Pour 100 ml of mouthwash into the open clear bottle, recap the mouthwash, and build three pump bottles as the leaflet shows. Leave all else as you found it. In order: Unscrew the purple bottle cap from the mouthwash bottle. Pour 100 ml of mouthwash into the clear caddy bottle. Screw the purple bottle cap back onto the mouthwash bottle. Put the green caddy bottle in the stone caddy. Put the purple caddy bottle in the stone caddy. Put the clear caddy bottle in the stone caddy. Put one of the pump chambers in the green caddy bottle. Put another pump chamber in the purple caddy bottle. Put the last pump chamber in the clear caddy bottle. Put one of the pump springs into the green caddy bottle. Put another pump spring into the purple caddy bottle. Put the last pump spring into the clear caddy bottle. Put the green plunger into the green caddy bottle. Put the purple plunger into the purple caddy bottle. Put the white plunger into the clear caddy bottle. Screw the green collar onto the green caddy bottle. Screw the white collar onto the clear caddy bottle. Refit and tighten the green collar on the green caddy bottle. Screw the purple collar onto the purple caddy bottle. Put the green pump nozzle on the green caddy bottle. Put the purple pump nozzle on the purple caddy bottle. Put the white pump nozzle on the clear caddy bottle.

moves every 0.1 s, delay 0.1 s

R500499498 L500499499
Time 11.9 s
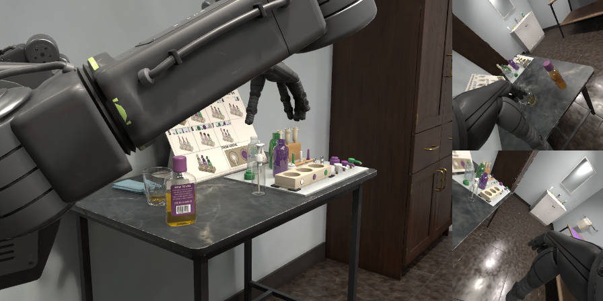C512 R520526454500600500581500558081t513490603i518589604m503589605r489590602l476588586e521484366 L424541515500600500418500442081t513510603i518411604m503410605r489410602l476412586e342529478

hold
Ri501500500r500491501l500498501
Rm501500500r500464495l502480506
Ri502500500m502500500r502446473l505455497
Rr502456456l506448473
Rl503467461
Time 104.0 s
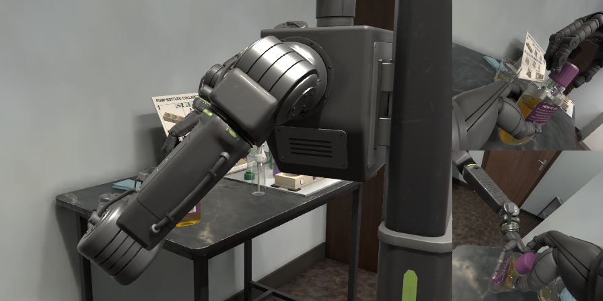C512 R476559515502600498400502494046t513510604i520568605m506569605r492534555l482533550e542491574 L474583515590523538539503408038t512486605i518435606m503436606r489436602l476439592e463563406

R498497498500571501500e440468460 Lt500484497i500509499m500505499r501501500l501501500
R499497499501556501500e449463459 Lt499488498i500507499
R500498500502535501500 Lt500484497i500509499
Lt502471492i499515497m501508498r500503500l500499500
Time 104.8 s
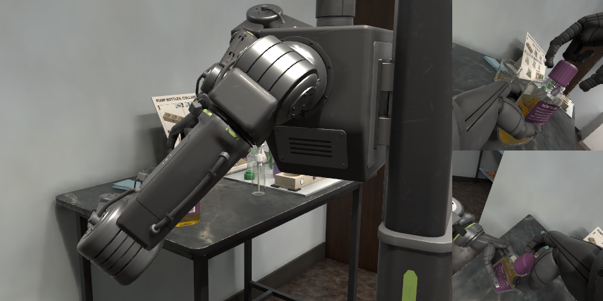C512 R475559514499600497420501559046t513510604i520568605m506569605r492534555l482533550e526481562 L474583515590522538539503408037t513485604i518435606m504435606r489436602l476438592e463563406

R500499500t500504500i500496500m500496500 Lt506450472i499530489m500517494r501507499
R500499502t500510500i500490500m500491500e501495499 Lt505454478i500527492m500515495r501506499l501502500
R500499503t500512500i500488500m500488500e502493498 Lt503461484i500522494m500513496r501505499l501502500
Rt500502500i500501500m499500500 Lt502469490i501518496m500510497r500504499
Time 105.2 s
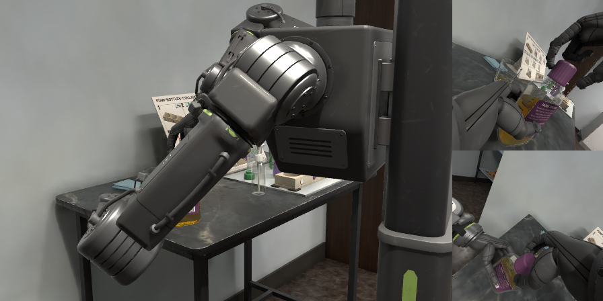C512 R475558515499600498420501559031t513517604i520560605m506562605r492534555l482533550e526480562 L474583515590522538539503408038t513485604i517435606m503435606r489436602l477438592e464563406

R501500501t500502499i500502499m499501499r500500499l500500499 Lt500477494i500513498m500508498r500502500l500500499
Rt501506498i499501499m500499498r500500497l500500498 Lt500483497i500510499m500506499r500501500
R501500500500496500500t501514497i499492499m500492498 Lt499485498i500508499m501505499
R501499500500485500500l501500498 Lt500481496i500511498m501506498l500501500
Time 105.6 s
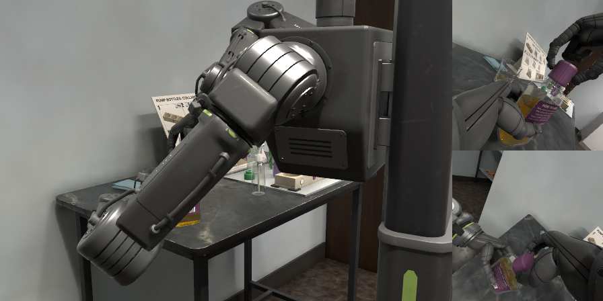C512 R475559515499600498419501559028t513520603i519560605m505561604r492534553l482533548e526479562 L474583515590522539539503408039t512487605i518435606m503435606r489436602l477438591e463563406

R501499500501472500500r500500498l501501498 Lt502469490i499517496m501509497r500503500l500502500
R501499500501456501500r500500498e534501520 Lt504455480i499526493m500514496r501505499l500503500
R502500500500445501500m500495499r500500498l500500498e543506525 Lt507446468i499532488m500518494r501508499l501504500
R502499500500438501500t499511498r500500498l500500498e546515527 Lt507446467i499533488
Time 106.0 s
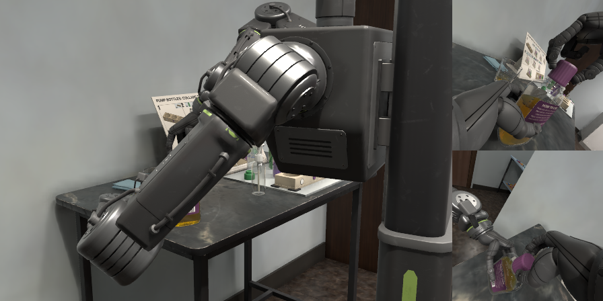C512 R475559515501600498403501523027t514520604i519559605m505560604r492534551l483533546e535480567 L474583515589522539539503408038t513485605i518435606m503436605r490436602l476439591e463563406

R502500500500437501500e541522525 Lt507447468l501504500
R501500501499439502500r500500498l500501498e530520518 Lt506449471i498530490m501517495
R500500501499443503500e518514511 Lt504454478i496526492m500514496r500506499l500503500
R498499500499446503500e508527510 Lt503461484i498521494m500512497r500505499
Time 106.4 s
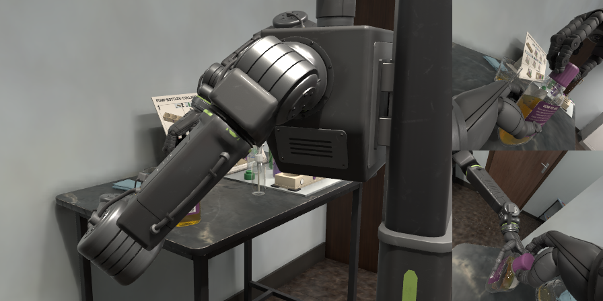C512 R476559515502600499410501456027t514520604i519559605m505560605r492534549l482534544e546485574 L474582515589523539539503408038t512486605i516435606m504436605r490437603l477439591e464563406

R498499500499446503500r499501499l500501499 Lt502469490i501517497m500510498r500504499l500502500
R499500500498444502500 Lt501477494i500513498m501507498r500503499
R500500499498440501500 Lt500485497i500508499m500505499r500501500l501501500
R501500498498437501500 Lt499488498i500507499
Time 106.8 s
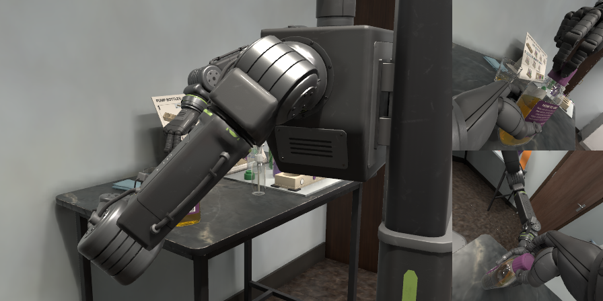C512 R475558516500600500451500413027t514520604i520559605m505560605r491534548l482535543e544496576 L474583515589523539539503408039t513486605i518435606m504435606r489436602l476439592e463563406

R501500498498435501500t498511497r500501499e463526489 Lt500483497i500510499
R501498498498442501500e461514485 Lt501470492i499517497m501509498r501503499l500501500
R501495498498460501500 Lt504454480i499526493m501514496r501506499l500502500
R501489498 Lt507445468i499533488m501518494r501508498l500503500
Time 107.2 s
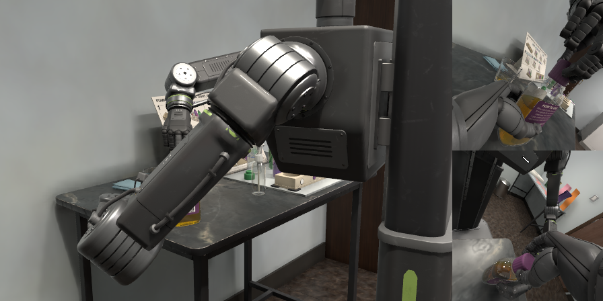C512 R475558516499600498512499401027t512520604i520559605m505561605r492535547l482535543e534502573 L474583515590522539539503408038t513486605i517435606m504436606r490436602l477439592e463563406

R501481498 Lt507446467m500518494
R501475499500497500500 Lt507447468i499532488l500504500
R501473500 Lt506449472i497530490m500516495r500507499
R501476500t502511497r500501500e499488498 Lt504455479i499526492m500514496r500505499l500503500
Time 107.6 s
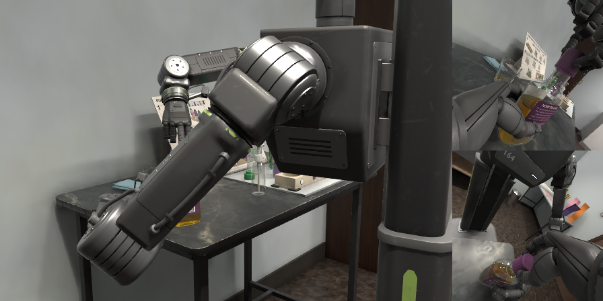C512 R475551515499600498519498402027t512520604i520559605m505561605r492535547l482535543e533500572 L474582515590522539539504408037t513485605i514435605m503436605r490437602l476440592e464563406

R501484500 Lt503462485i503522495m501512497l501503500
Lt500470490i503517496m501510497r500503500
Lt499478495i501512498m501507499r500502500l501501500
Lt498485497i501509499m500505499r500501500
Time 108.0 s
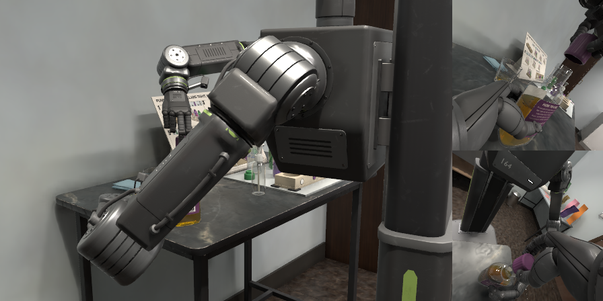C512 R475547516499600498519498402027t513520604i520559605m505561605r492536547l482535543e534497572 L474583515590522539539503408039t513486605i517435606m504436606r489437602l476440592e464563406

Lt498487498i500507499m500504499
R502499499 Lt499481496i500509499m500505499
R512496501 Lt501468491i500515497m500508498r500503500
R527491502 Lt504453479i499525493m500513496r500505499l500502500
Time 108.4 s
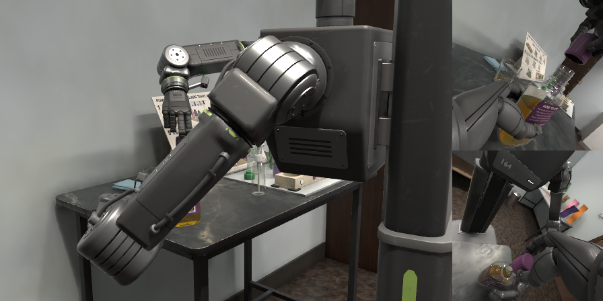C512 R476547516499600498519498402027t513520604i520559605m505561605r492536547l482535543e534497572 L474583515590522538539503408039t513487605i518436606m504436606r489437603l477440592e463563406

R545486505 Lt507445467i499532488m500517494r500507499l500503500
R557483506e550494516 Lt507445467r501508498
R558483506 L506491497t506447468
R551485505500500499500 L511482493t505449471i500531489r501507498l501504500
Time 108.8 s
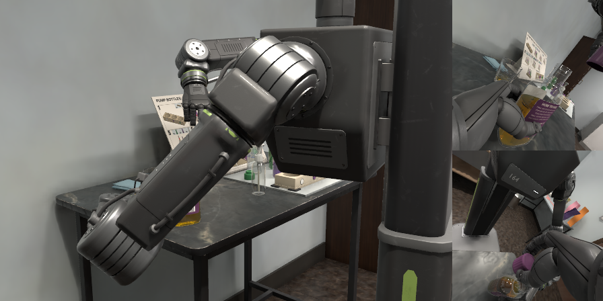C512 R491543518499600498519498402027t513520604i520559605m505561605r492536547l482535543e548496577 L475582515590523538539503408037t513485605i516435606m503436605r489437602l476440592e463563405

R535489503 L525478485501500501500t504454478i501527492m501514496r500506499
L539482476502500502500t502461484i503523494m501512497r500504499l501503500
L545488472503500502500t500468489i505519496m502510497r500502500l501500500
L542492473t497476494i502514498m502507498r500502500e506498472
